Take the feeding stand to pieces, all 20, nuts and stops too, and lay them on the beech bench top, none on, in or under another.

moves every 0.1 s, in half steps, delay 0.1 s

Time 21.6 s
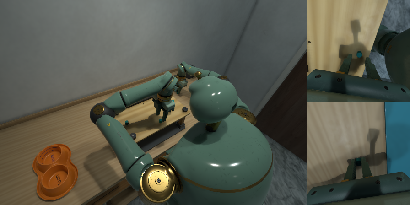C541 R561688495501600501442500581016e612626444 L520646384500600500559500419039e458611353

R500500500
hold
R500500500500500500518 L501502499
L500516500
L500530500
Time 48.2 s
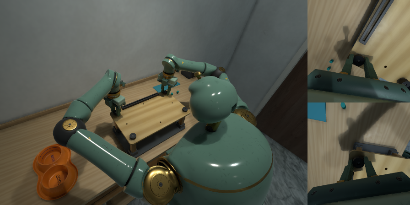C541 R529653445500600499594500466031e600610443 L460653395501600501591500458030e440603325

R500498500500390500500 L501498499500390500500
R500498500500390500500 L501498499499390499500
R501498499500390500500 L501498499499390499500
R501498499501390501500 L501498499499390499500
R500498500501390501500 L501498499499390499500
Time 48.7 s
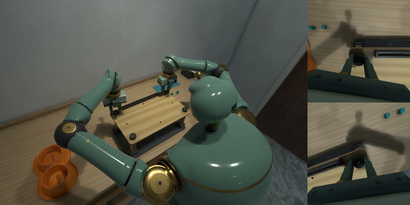C541 R529653446501600499569500572031e601605442 L460653396499600501576500566030e439607326

R500498500500390500500 L501498499499390499500
R500498500500388500500 L501498499499390499500
R501498499501390501500 L501498499500390500500
R501498499501390501500 L503498497500390500500
R500498500500390500500 L501498499500390497500
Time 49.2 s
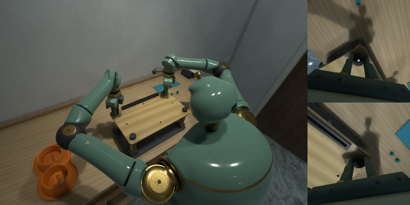C541 R528653445501600500483500599031e601601441 L459653396499600500492500600030e439611327

R500498500500390500500 L501498499500390497500
R499498499500390500500 L503498500500390500500
R500498497499390501500 L503498500500390500500e500526508
R501498499500390503500 L501498499501390499500
R501498499499390501500 L501498499501390499500
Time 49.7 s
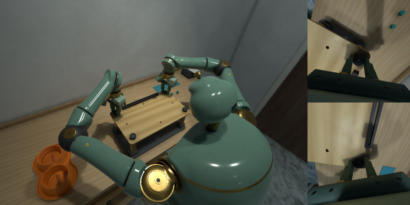C541 R528653445501600501406500535031e601599440 L458653395499600499410500543030e438617328

R500498500500398500500 L501498499501398499500
R499498499500436500500 L500498500501438499500
L500498500501478499500
hold
R501498499
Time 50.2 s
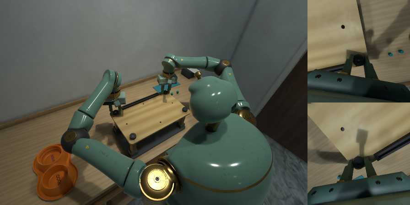C541 R529653445500600501403501476031e600597439 L458653395500600499401500485030e438620329

R501498499500506503514 L503498500500508500514
R501498499501546501511 L503498500500546500512
R501498499500588500500 L501498499501588499500
R499500499500606500500 L500498497501608499500
R499500499500610500500 L501498499501610499500
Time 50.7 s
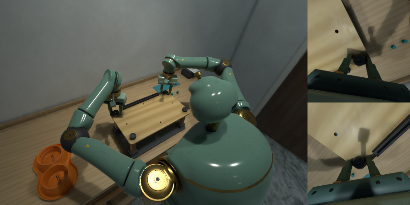C541 R528653445500600501402500520042e601599440 L458653395500600499404501529042e438617328

R501498499500610500500 L501500499500610500500
R503498500500610500500 L501498499501610501500
R501500499500610500500 L501498499501608501500
R501500499500610500500e503518506 L500498500500610500500
R500498500501610501500 L499498499500610500500
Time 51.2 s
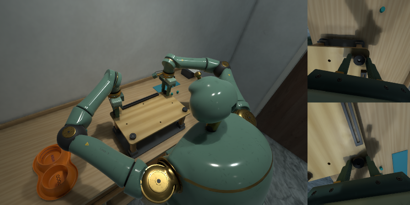C541 R528653445501600500468500595042e601602441 L459653396499600500477500597042e439611327

R501498499500610500500 L500498500500610500500
R500498497500610500500 L501500499501610499500
R501500499501610499500 L500498500501610499500
R501500499501610499500 L500498497500608500500
R501500499500610500500 L501498499501610501500
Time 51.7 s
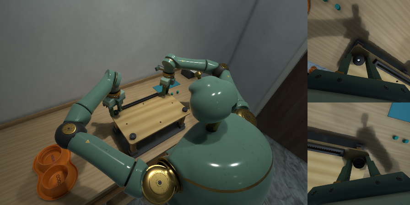C541 R529653446501600499566500576042e600605442 L460653395500600500572500569042e439606326

R501498499500610500500 L501498499501610501500
R501498499500610500500 L501498499500610500500
R500498500500610500500 L501500499500610500500
R500500500500610500500 L500498500501610499500
R501500499500610500500 L500498500500610500500
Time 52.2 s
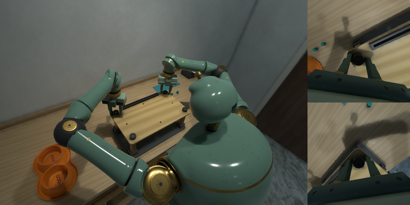C541 R529653446500600498598500481042e600610443 L460653394500600501596500472042e440602325

R500498497501610499500 L500500500500610500500
R501500499500610500500 L501498499500610500500
R500500500500610500500 L501498499500610500500
R501500499500610500500 L501498499500610500500
R501498499500610500500e492526503 L501498499500610500500
